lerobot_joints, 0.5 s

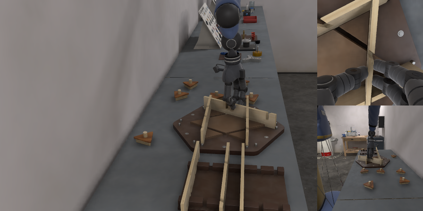R joints 96 32 -124 116 -63 -5 -58, 604 -163 71, -7 -4 -100, -65 -76 8, 3, tips 0 -13 176, 15 12 177, -15 12 178. Torso joints 838. Camera 831 1173 669, 6 -91 -40, -100 -3 -7
{"j1.pos": 96.4, "j2.pos": 32.0, "j3.pos": -124.3, "j4.pos": 116.3, "j5.pos": -63.0, "j6.pos": -5.0, "j7.pos": -58.5, "grip.pos": 2, "thumb_x.pos": 0.0, "thumb_y.pos": -13.2, "thumb_z.pos": 176.1, "index_x.pos": 15.2, "index_y.pos": 12.1, "index_z.pos": 177.4, "middle_x.pos": -15.2, "middle_y.pos": 11.8, "middle_z.pos": 177.7, "t1.pos": 838.2}

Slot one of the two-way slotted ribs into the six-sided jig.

{"j1.pos": 96.4, "j2.pos": 31.9, "j3.pos": -124.3, "j4.pos": 116.2, "j5.pos": -62.9, "j6.pos": -5.0, "j7.pos": -58.4, "grip.pos": 7, "thumb_x.pos": 0.0, "thumb_y.pos": -18.1, "thumb_z.pos": 176.6, "index_x.pos": 15.2, "index_y.pos": 16.6, "index_z.pos": 177.8, "middle_x.pos": -15.2, "middle_y.pos": 16.3, "middle_z.pos": 178.0, "t1.pos": 838.0}
